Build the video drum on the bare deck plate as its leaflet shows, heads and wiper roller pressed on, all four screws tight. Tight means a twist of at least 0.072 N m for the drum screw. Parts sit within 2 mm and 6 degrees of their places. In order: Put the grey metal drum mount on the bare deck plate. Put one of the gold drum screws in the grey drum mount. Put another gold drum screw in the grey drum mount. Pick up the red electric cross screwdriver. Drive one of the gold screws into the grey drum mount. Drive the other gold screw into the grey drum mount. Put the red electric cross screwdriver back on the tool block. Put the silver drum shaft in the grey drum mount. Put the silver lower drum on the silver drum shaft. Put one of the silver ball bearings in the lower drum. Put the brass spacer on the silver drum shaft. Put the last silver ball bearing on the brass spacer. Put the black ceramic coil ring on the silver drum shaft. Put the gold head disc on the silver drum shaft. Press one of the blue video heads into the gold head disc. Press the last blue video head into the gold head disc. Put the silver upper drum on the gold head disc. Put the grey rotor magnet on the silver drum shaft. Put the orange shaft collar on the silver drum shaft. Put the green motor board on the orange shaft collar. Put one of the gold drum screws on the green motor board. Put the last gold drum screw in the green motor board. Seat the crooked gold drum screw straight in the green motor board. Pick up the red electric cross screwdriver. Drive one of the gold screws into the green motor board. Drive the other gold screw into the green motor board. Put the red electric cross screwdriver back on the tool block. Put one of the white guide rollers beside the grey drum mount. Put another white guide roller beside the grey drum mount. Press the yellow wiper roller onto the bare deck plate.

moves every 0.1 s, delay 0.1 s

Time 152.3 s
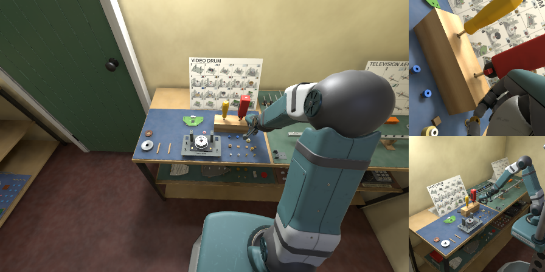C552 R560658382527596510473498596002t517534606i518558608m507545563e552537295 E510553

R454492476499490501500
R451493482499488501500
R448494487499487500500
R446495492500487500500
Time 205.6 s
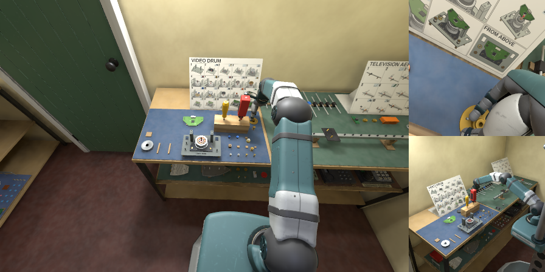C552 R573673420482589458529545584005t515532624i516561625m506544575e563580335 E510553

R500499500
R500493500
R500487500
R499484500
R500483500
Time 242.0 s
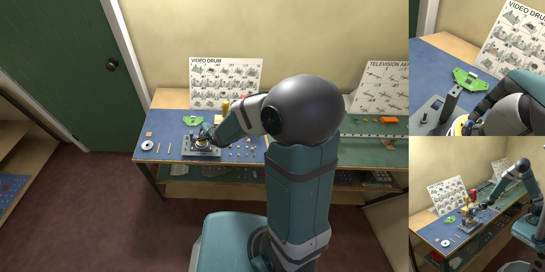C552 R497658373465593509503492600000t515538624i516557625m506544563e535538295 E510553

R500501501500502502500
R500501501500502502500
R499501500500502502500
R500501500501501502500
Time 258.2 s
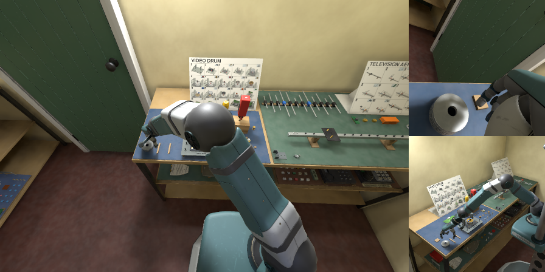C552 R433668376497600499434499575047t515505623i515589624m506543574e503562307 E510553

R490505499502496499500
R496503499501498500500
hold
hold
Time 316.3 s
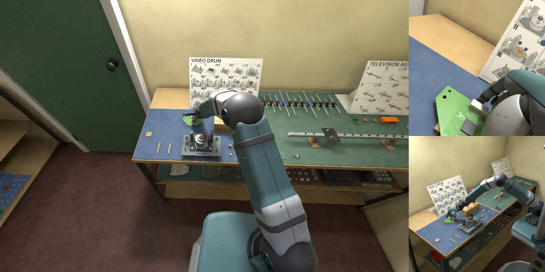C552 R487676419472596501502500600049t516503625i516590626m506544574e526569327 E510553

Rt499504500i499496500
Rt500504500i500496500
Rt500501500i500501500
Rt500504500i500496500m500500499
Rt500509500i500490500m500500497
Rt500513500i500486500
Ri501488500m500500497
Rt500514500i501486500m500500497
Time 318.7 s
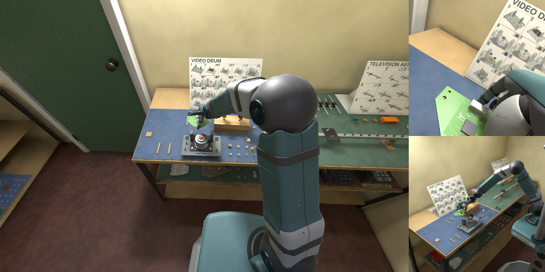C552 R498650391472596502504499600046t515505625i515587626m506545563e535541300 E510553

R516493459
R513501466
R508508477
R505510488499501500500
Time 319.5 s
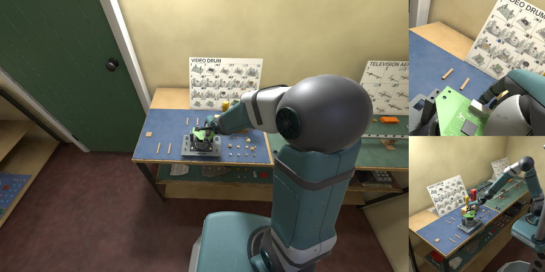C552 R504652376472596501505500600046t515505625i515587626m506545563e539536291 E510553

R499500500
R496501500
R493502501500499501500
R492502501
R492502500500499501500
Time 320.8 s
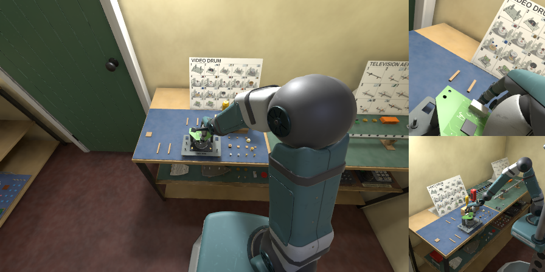C552 R500654376470596501503500600046t516505625i515587626m506545563e537537294 E510553

hold
Rt500514499
hold
hold
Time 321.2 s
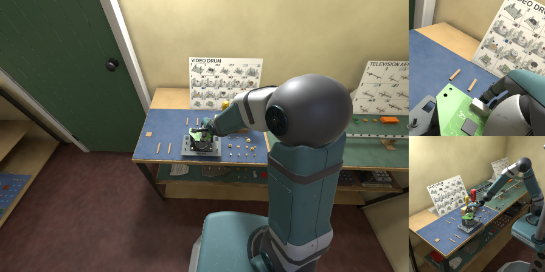C552 R500655376470596501503500600045t516506625i515587626m506545563e536537294 E510553

hold
R501500500499500499500
hold
R500499500
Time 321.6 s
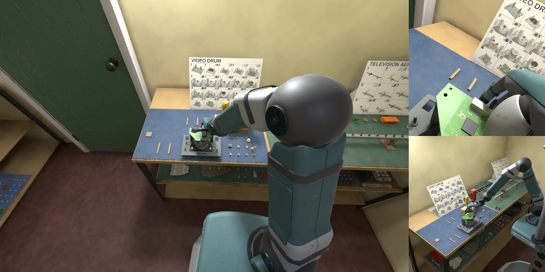C552 R500655376471596500503501600045t516506624i515586626m506545563e536537294 E510553

R500499500499499499500
hold
hold
R500499500499500500500
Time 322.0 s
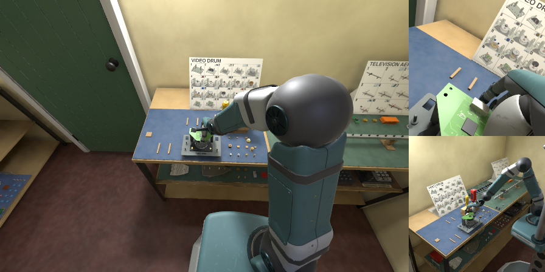C552 R500655376472596499502502600045t516506624i515586626m506545563e537537294 E510553

hold
R500499500499500499500
hold
Rt499514500
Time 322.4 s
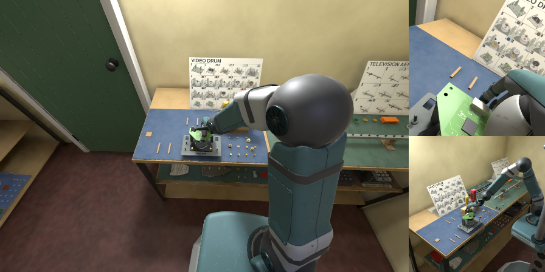C552 R500655376473596497502504600045t516506624i515586626m506545563e537537294 E510553

R500500500499499499500
hold
R500499500
R500499500499500500500
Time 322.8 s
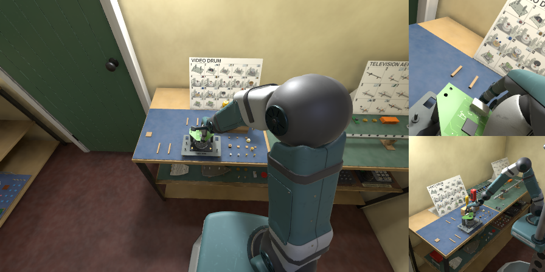C552 R500655376474596496501504600045t515505624i515586626m506545563e537537294 E510553

R500499500
R500499500499500499500
hold
hold
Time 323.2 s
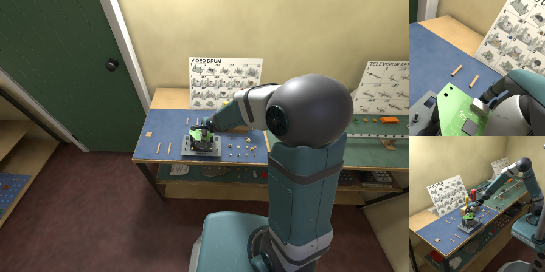C552 R500654376474596495501506600045t515506624i515586626m506545563e537537294 E510553

R500501500
hold
R500501500
R500501500500500500500
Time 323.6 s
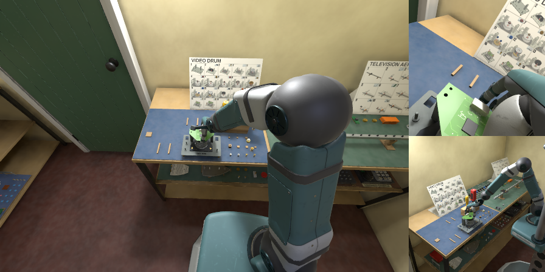C552 R500655376474596495501506600045t515506624i515586626m506545563e536537295 E510553

hold
hold
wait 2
R500500501
R500501501
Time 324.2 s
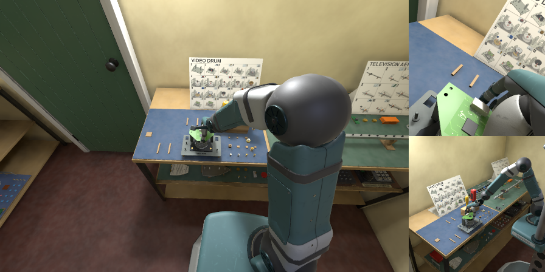C552 R500655376474596494501506600045t515505624i515586626m506545563e536538295 E510553

hold
R500501500
hold
R499501500
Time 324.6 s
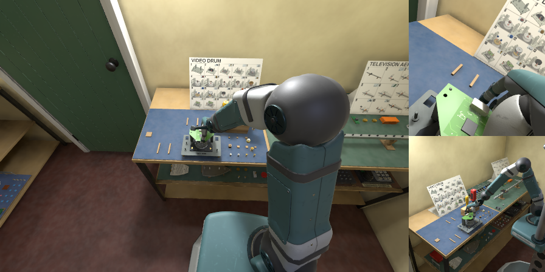C552 R500655376474596494501506600045t515505624i515586626m506545563e536538295 E510553

R499501500
hold
hold
Rt500507500i500494500
Rt500499500i500500501
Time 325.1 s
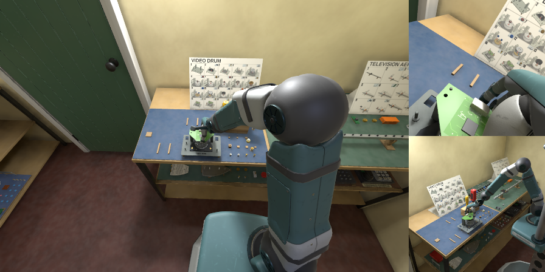C552 R500656376474596494501506600045t515505624i515586626m506545563e536538295 E510553

Rt500498500i500502500
Rt500496500i500504500
Rt500491500i500511499m500499503
Rm500499507
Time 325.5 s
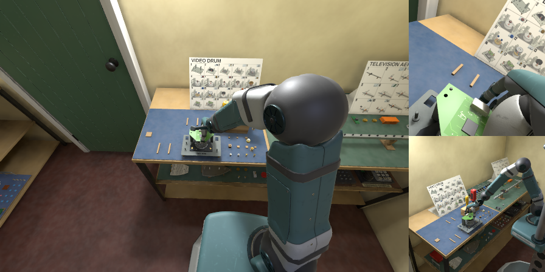C552 R500656376474596494501506600054t515500624i514592626m506545564e536538295 E510553

Rm500498507
Rt500499500m500500506
R500497500m500500505
R500490500
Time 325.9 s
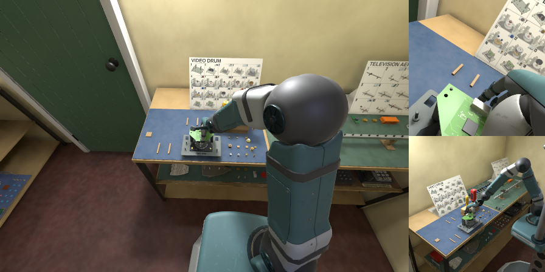C552 R500655376474596494501506600061t515495624i515598625m506543572e536538295 E510553

R502483499500499499500t500512500i500488500
R505478498
R511479497500499497500t500511500i500489500
R519485495501497496500t500510500i500488500
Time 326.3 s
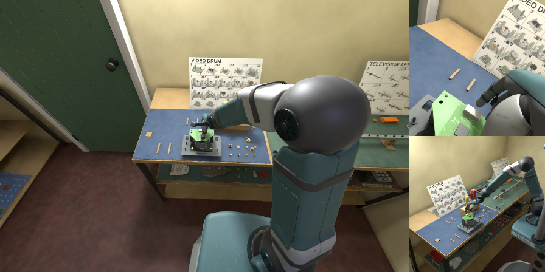C552 R502647375476597494500506600044t515506625i515586625m506543574e539535289 E510553

R525492493501496494500t500511500i500488500
R527497493501496494500t500510500i500488500
R527502493501497494500t500509500i500488500
R527506493501497494500t500509500i500488500
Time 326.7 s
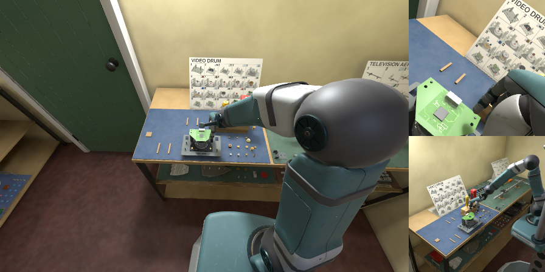C552 R513646372485599495495504600024t515518625i515572626m506543574e542532284 E510553

R528507492501496493500t500510500i500494500
R528508492501496493500t501511500i501494500
R527510493502497494500t501508498i502489497m500500499
R527511493502497494500t500504500i500497500m500500501
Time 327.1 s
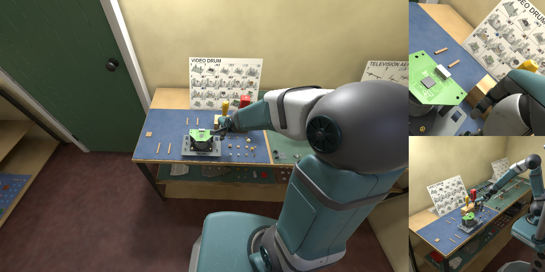C552 R524649369494600497490503599007t516530624i516561625m506543574e545532283 E510553

R527511493501497494500t500509498i501492498m500500499
R527511493501497494500t501518494i502485494m500500497
R526513492502497494500t500499501i500503501m500500501
R526513492502497494500t499493502m500500502
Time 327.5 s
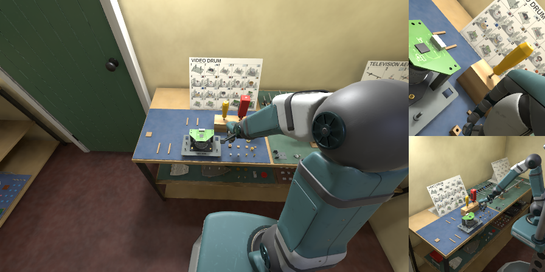C552 R535654365503600499486501599000t516540622i517552623m506543572e547532284 E510553

R527513493502498494500
R527514493502498494500i499504501
R527514492502499494500
R527515492502499494500
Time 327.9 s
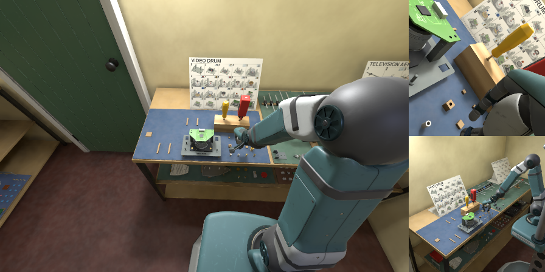C552 R547660362512599502483500599005t515532624i515561626m506543574e549533286 E510553

R526514493502499494500
R523512494502500495500
R518510495501500496500
R513507496
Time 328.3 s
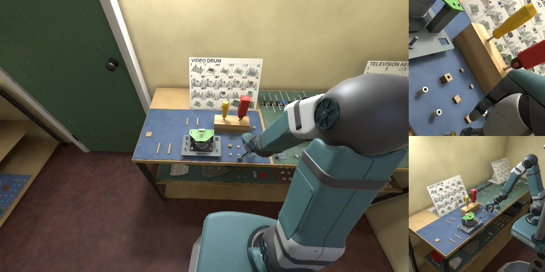C552 R556666360519598505482499598005t515532624i515562626m506543574e552535291 E510553

R508504498
R504501499501500499500
hold
R501500500500500500500
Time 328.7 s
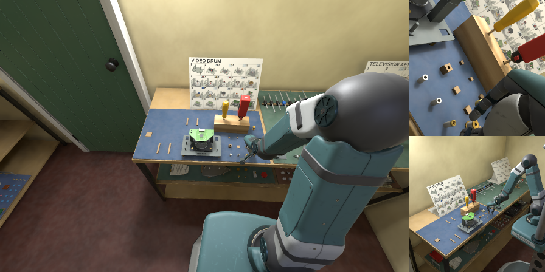C552 R558666359521598506482498598005t515532624i515562626m506543574e553535291 E510553

hold
R499502500
R497506500
R495509500500499500500
R495509500
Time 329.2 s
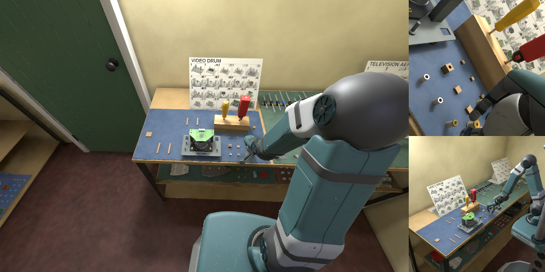C552 R557668359520598505482498598005t515532624i515562626m506543574e553536294 E510553

R496509499500499500500
R498509500
R499509500
R500506500
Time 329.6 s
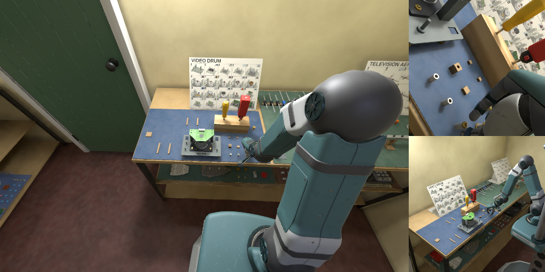C552 R556672359520598505481498598005t515532624i515562626m506543574e552538298 E510553

R500503500
hold
hold
R500500500t500501500i500498500
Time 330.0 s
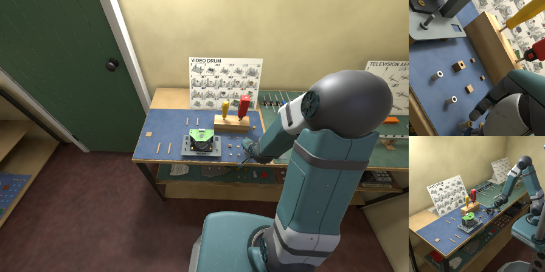C552 R556674359520598506481498598005t515532624i515561626m506543574e553539299 E510553

Ri500499500
Ri500498500
Rt501505499i501495499m500500499
Rt500503500i500497500m499500500
Rt501503499i501496499m500500499
Rt501503499i501495498m500500497
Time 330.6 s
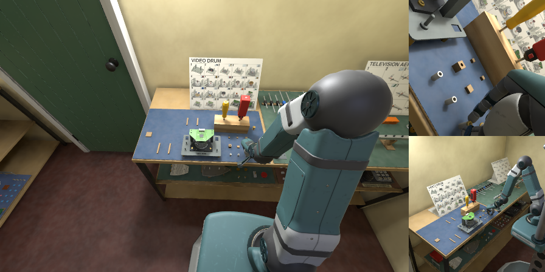C552 R556674359520598506481498598000t515535624i516557626m506543574e553539299 E510553

Rt500504499i501494498
Rt500504499i500496499m500500497
Rm500500497
Rm500500497
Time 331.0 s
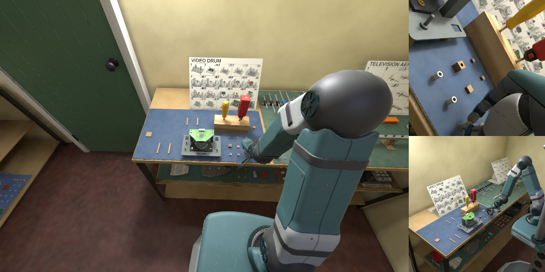C552 R556674359520598506481498598000t515536624i516556625m506544570e553539299 E510553

Rm500500497
Rm500500497
hold
R500498500
R500496500
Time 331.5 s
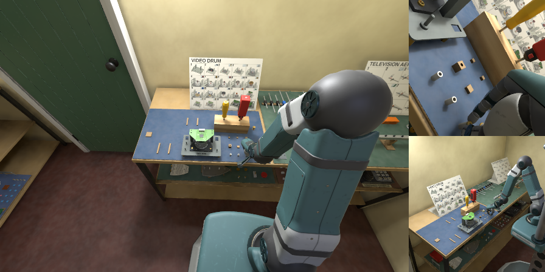C552 R556673359520598506481498598000t515536624i516556625m506544566e552539299 E510553

R500491499
R499485500
R495477502500499500500
R489472505500497500500
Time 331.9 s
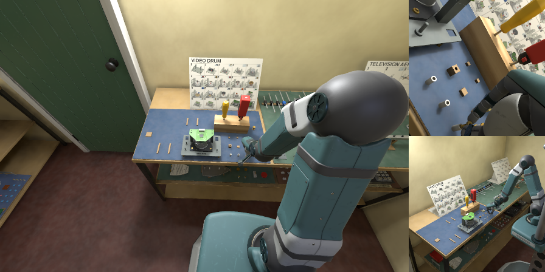C552 R555667359520598506480498598000t515536624i516556625m506544566e552535292 E510553

R476469510500493500500
R464469516500490500500
R456473519500488500500
R452479521500488500500
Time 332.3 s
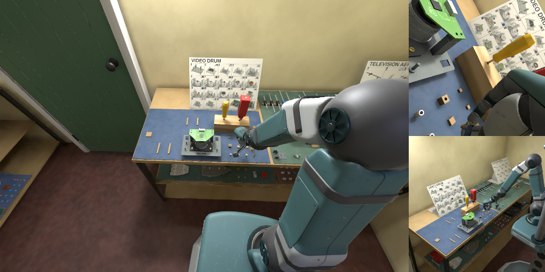C552 R542654366520598509467498595000t515536624i516556625m506544566e548532283 E510553

R449484522500488501500
R447487521500489501500
R451491519500490501500
R459496516500492500500
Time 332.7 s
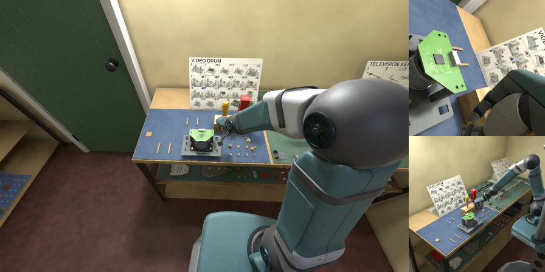C552 R522648375518598511453498588000t515536624i516556625m506544566e543533286 E510553

R470501511500494500500
R480503507
R489503503500499501500
hold
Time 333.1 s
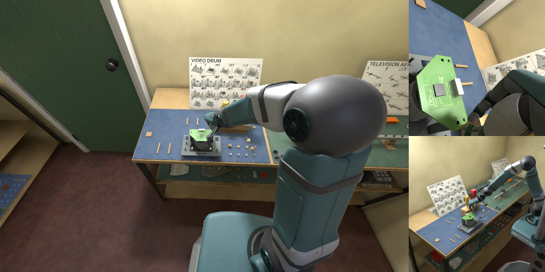C552 R513649379517598512448499585000t515536624i516556625m506544566e540535290 E510553

hold
hold
R499501500
R498502500500499500500
R498503500
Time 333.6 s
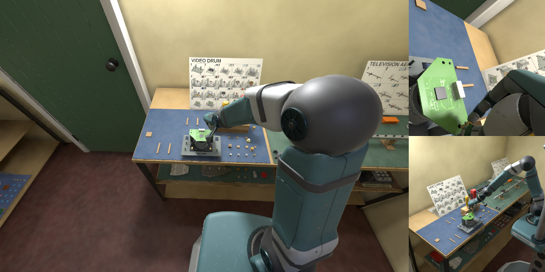C552 R512649379517598512448499585000t515536624i516556625m506544566e540535290 E510553

R500503500
R501503500
R501503500
R500503500
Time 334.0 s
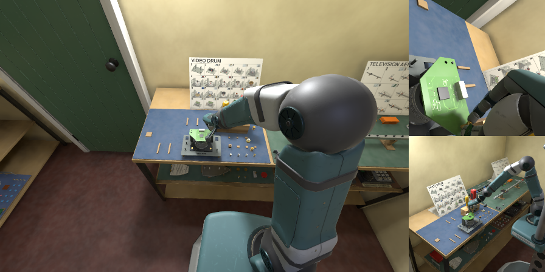C552 R512651379517598512447499585000t515536624i516556625m506544566e539535291 E510553

R500504500
hold
hold
Ri500498499
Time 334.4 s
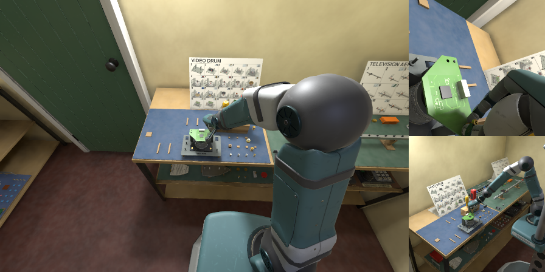C552 R512652379517598512447499585000t515538623i516554625m506544566e539536292 E510553

hold
hold
Rt500501500i500499500
Rt500499500i500501500
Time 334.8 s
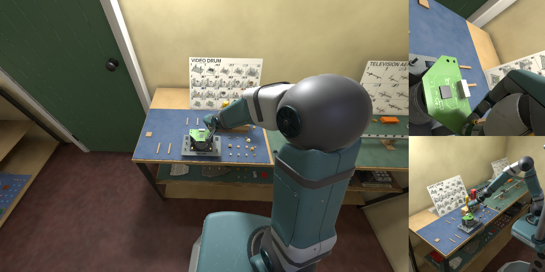C552 R512652379517598512447499585000t515538623i516554624m506544566e539536292 E510553

Rt500497500i499504500
Rt500497500
Ri499504500m500500501
R500499499t500498501i499504501m500500502
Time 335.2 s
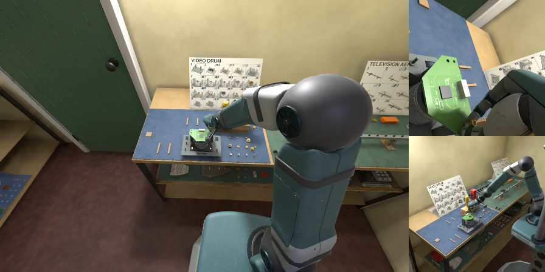C552 R512652379517598512447499585001t515535623i516557624m506544566e539536292 E510553

R500495499t500498501m500501504
R501491499t500498501i500503501m500501504
R507487498500501500500m500501503
R516486495500503500500t500499500i500501500m500500502
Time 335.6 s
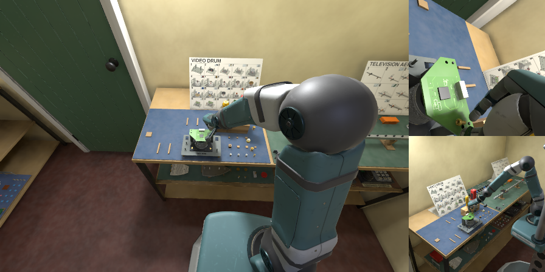C552 R513649378517598512447499585005t515533624i516561626m506545571e540534289 E510553

R530494490500506500500m500500502
R542503486500509500500
R549511484500511500500
R551516484500512500500m500499501
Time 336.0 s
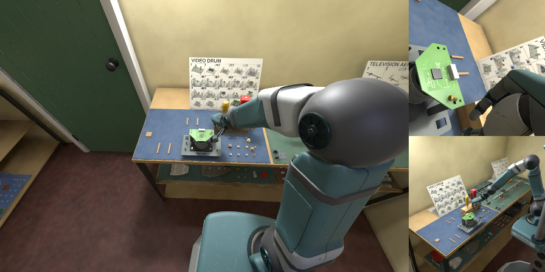C552 R526648373518598511456498590006t515532624i516562625m506545573e545532284 E510553

R552520483500512500500
R553522483500512499500m500499501
R553523484500513499500
R551523484500513499500
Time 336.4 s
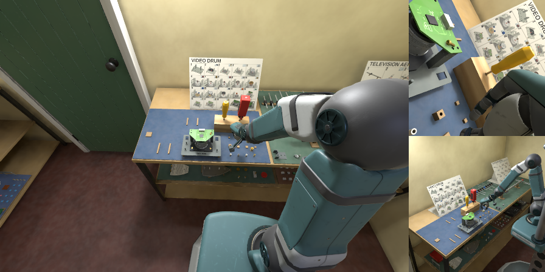C552 R547656366519598507473498596006t515532624i516562625m506544574e550533286 E510553

R546521486500512499500
R540518487500510499500
R530513491500508499500
R520509494499505500500
